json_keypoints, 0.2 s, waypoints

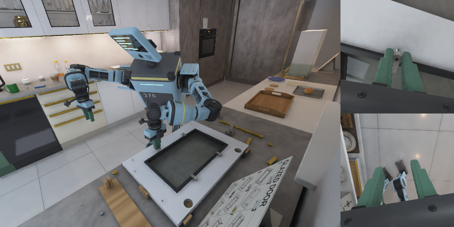R 473 -301 163, 0 0 -100, -26 -97 0, 40. L 520 156 74, 1 0 -100, -89 45 -1, 14. Base. Camera 1103 435 610, -84 -28 -47, -29 96 -5
{"right": {"points": [472.7, -300.9, 282.8, 480.8, -271.7, 162.9, 465.2, -330.0, 162.8]}, "left": {"points": [519.4, 156.3, 194.2, 505.1, 163.6, 74.1, 535.4, 148.4, 74.4]}, "base": [0.0, 0.0, 0.000]}

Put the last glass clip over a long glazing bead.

{"right": {"points": [472.2, -301.3, 282.7, 480.7, -271.7, 162.8, 465.6, -330.1, 162.5]}, "left": {"points": [520.2, 156.8, 183.7, 508.0, 163.0, 63.6, 534.1, 149.6, 63.9]}, "base": [0.1, -0.4, 0.000]}
